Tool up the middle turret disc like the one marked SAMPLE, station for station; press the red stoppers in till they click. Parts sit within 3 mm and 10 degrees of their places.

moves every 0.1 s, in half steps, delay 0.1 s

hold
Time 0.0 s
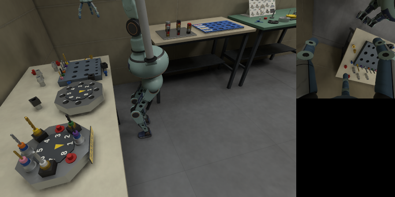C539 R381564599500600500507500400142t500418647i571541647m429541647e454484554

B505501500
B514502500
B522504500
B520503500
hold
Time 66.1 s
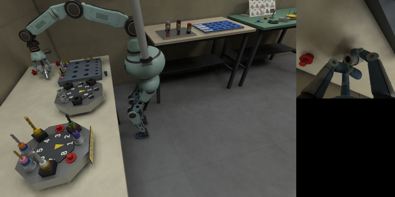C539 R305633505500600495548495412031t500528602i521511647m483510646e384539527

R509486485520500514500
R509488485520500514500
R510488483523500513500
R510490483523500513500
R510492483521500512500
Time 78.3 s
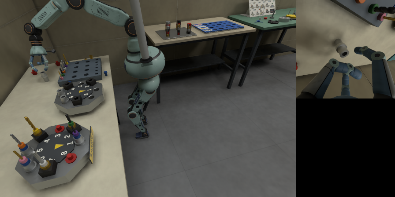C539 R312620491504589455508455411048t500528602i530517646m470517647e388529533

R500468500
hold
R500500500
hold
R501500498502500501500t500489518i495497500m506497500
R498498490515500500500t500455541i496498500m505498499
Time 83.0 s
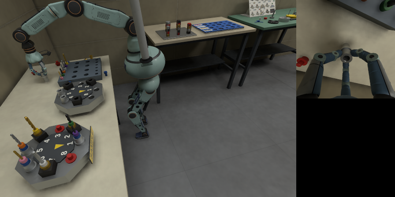C539 R311627488500600500507500400022t500482646i518512646m485510646e389536518

R534404483t500525485i470480478m529482478
R554410474t500528483i467479475m531481475
R569424466m531481476
R581442458
R589458455
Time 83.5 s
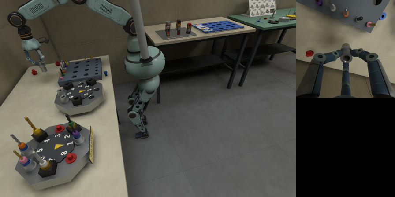C539 R320606483500600500507500400022t500482646i518512646m485509646e399519518

R595470452
R595480452
R598486451i469475475m529483478
R598490451
R598492451
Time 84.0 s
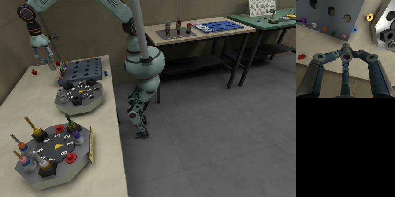C539 R347597469499600500507500400021t500482646i516515646m487507645e415504516

R598492451i471473475m528485479
R596492450500502500500
R596492450
R598492451i471472475
R598492451499500497500
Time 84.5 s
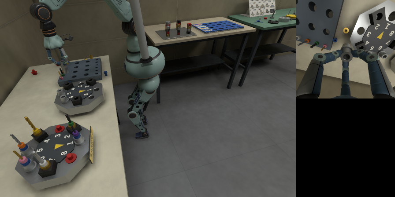C539 R374595455499600500506500400021t500482646i517514646m487507645e428497514

R596494450
R593500451m527486480
R596506450
R595512452
R590528454
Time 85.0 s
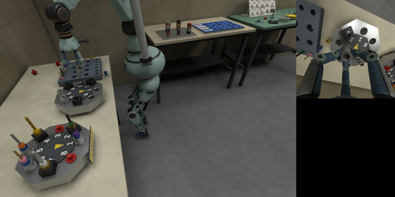C539 R400595441499600500506500400021t500481647i518513646m488508645e438494511

R578542459i470472474m526486481
R552550473
R528548487
R509532495m525486482
R503516499
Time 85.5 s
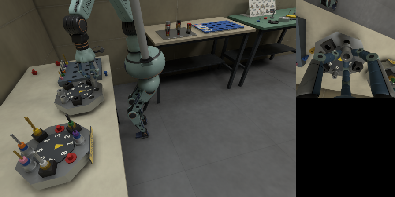C539 R418606432499600500506500400021t500481647i520512646m489508645e441497503

Rt501529483i469473473m523486483
R499500502
hold
hold
R495504497503500493500t501529482m522486484
